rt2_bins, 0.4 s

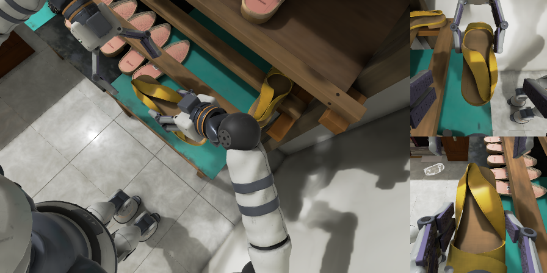R 426 13 222, 1 74 -68, 100 -1 0, 71. L 426 112 250, -1 -79 -61, -100 1 0, 120. Camera 296 -158 726, 24 11 -96, 64 -76 7

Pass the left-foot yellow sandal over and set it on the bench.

0 128 128 128 128 128 129 124 128 124 126 128 128 128 0
